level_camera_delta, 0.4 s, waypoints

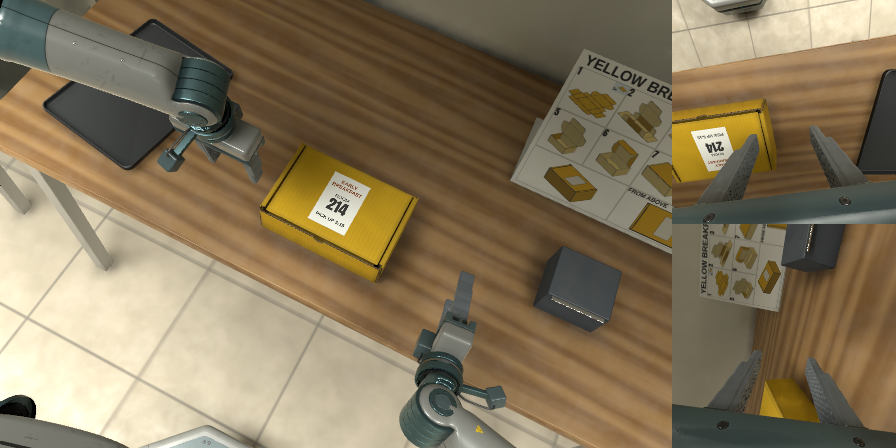R 293 954 352, 34 41 85, -15 91 -38, 60. L -94 877 542, 11 97 20, -89 0 45, 70. Base. Camera 1861, 8 89 45, 100 -9 0

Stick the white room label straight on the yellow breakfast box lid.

R499500500500500500500 L432481517512499494500 B500500500
